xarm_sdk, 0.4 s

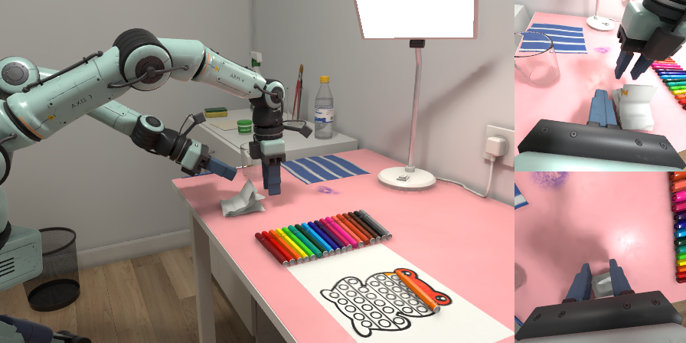R 371 -546 45, 2 -3 -100, -82 -58 0, 34. L 383 -432 62, 38 -77 -51, -89 -45 0, 0. Camera -572 -891 425, 88 36 -32, 37 -93 -3
right.set_servo_cartesian([371.3, -546.0, 44.5, 179.7, -2.1, -54.7])
right.set_gripper_position(308)
left.set_servo_cartesian([383.4, -431.8, 62.5, 179.9, -59.1, -63.4])
left.set_gripper_position(0)

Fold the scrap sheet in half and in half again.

right.set_servo_cartesian([368.8, -521.9, 48.5, 179.8, -2.1, -50.4])
left.set_servo_cartesian([383.4, -431.9, 62.4, 179.9, -59.1, -63.4])
